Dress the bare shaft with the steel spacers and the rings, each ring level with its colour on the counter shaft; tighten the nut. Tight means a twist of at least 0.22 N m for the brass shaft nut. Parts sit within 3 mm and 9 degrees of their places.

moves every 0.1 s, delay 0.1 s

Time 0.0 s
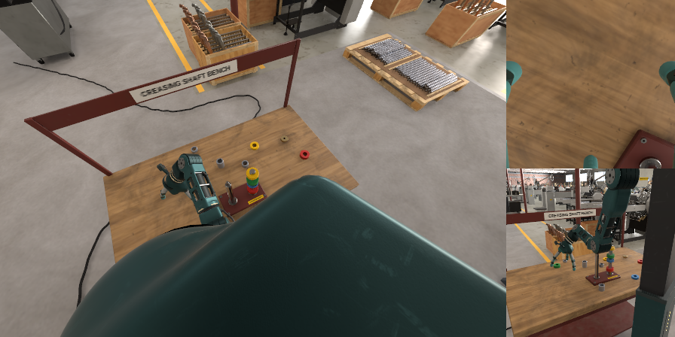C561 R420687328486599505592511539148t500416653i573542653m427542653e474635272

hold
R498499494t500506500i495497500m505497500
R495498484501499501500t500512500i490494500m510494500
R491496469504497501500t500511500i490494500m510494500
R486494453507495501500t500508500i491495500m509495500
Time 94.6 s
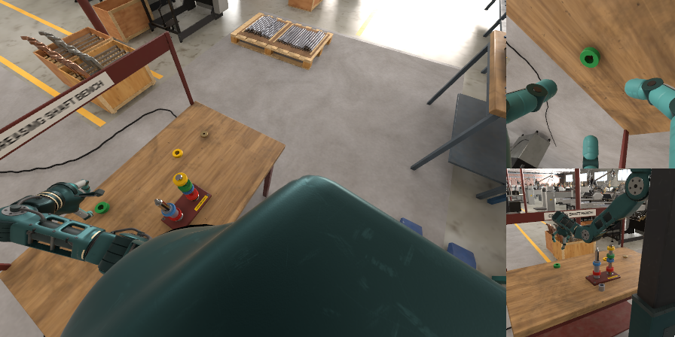C561 R346652302461590519476510403080t500452653i542524652m458524653e430613256

B557502539
B550502536
B542502531
B533501522
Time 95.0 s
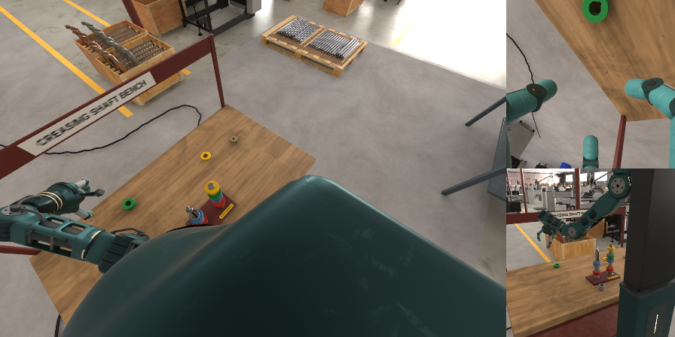C561 R346652301461590519476510403080t500452653i542524652m458524653e430613256

B523501514
R503498500 B512500507
R503498500
hold
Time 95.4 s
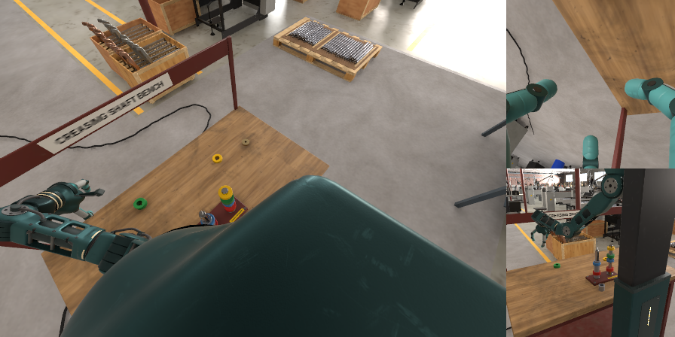C561 R346652302461590519476510403080t500452653i542524652m458524653e428613257

hold
hold
hold
hold
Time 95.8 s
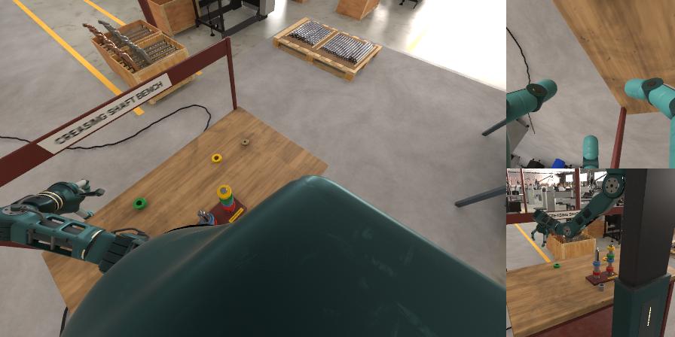C561 R346651302460590519476510403080t500452653i542524652m458524653e427613258

hold
hold
R501500500
R503507504501496498500
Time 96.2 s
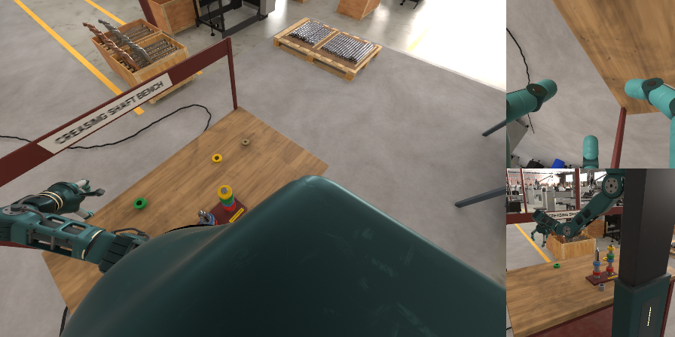C561 R346652302460590519476510403080t500452653i542524652m458524653e427613258

R506516509503491496500
R511527515504484493500
R515535519504477490500
R519542523506472489500
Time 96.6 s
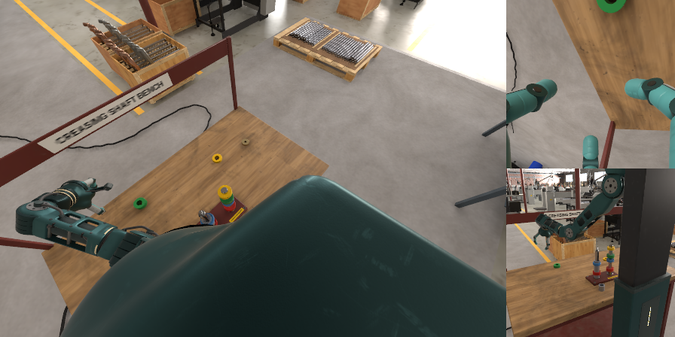C561 R349660307465592516495515401080t500452653i542524652m458524653e431616260

R521548525508469490500
R521550523513470492500
R520549520517473494500
R517544516518477495500
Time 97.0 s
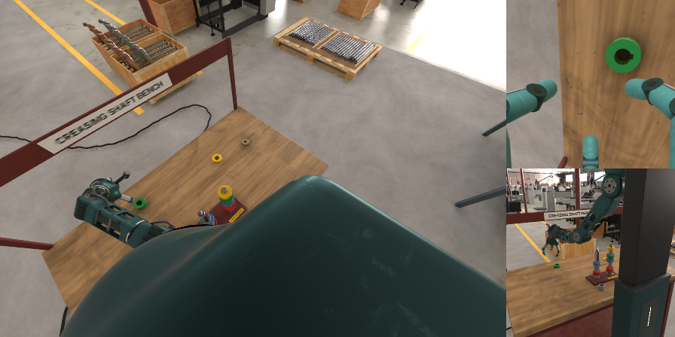C561 R358681316472595516540527412080t500452653i542524652m458524653e439622264

R513537511516481496500
R508526506512485497500
R504517502507489498500
R502507501503494499500
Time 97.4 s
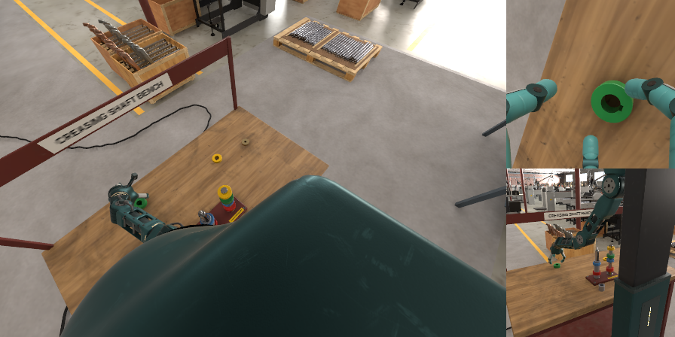C561 R363695321472592528562540433080t500452653i542524652m458524653e445626265

hold
hold
R500500500
hold
hold
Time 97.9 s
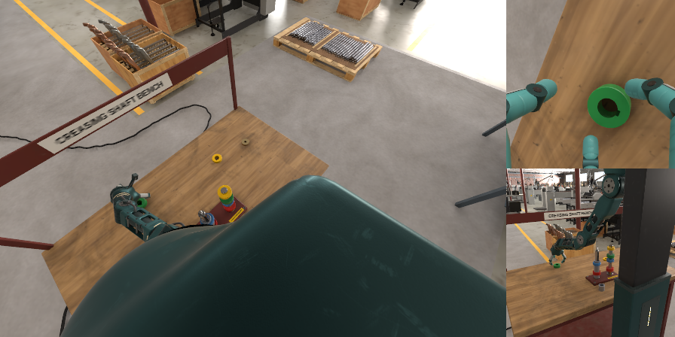C561 R363696322471592528565540435080t500452653i542524652m458524653e446626265

R499502500500501500500
R499505501500502500500
R500508501500503500500
R500509501500504500500
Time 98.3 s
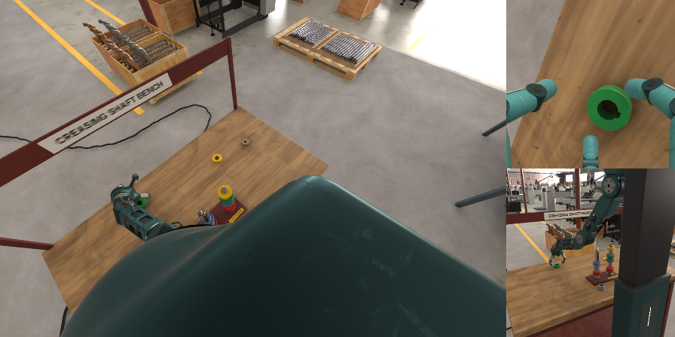C561 R363697322472591529563540434080t500452653i542524652m458524653e444625265

R500509502501504500500
R500508501501503500500
R500507500
R500505500
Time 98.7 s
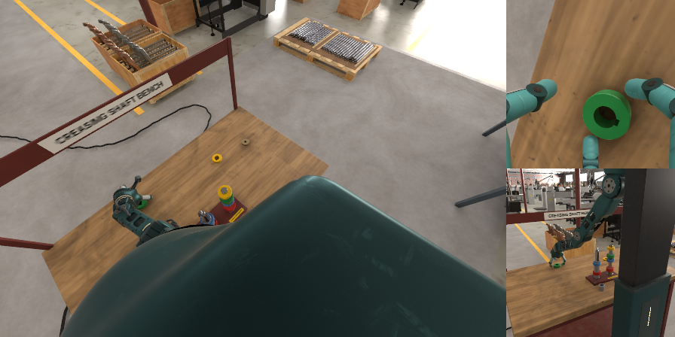C561 R363701322473591532560541432080t500452653i542524652m458524653e440622267

hold
hold
R500500499
hold
Ri492495500m508495500
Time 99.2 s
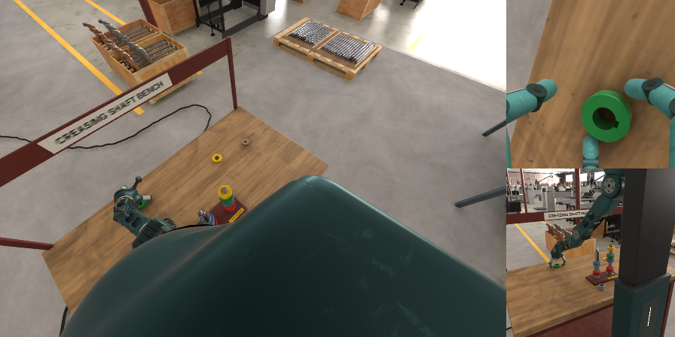C561 R363702322473591532560541431080t500452653i542524652m458524653e438620267

Ri491495500m510494500
Ri491495500m510494500
Ri492496500m507496500
Ri491495500m507496499
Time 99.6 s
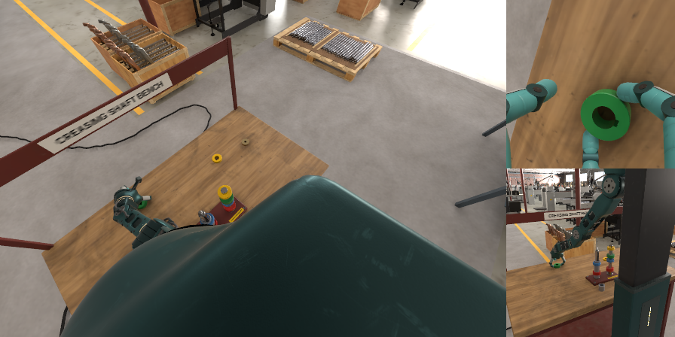C561 R363702322473591532560541431067t500452653i534520653m467519653e438620267

Ri491495500m510494499
Ri490494499m511493498
Ri488493497m513493497
Ri487493496
Rm513493496
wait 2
R500499501
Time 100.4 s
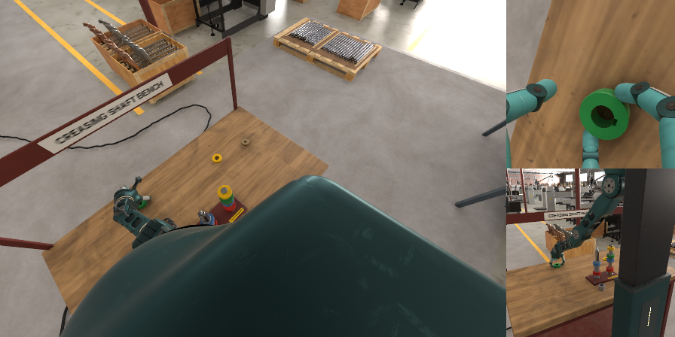C561 R363702322473591532560541431065t500452653i532519654m468519654e438620267

R500497501
R500494501
R501491501500501501500
R504488504500504500500
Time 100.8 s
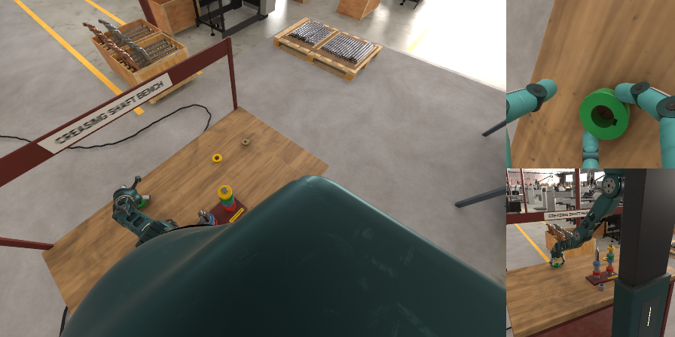C561 R363700323473591531560541431065t500452653i532519654m468519654e441623266

R509486508500506500500
R513484512500507500500
R516484514499507499500
R514486512499505499500
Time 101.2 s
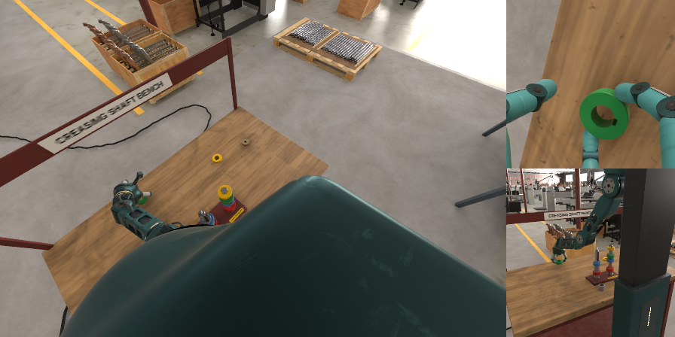C561 R367694326476591533554541426065t500452653i532519654m468519654e445626265

R509490508499503500500
R505496504
R501498501
hold
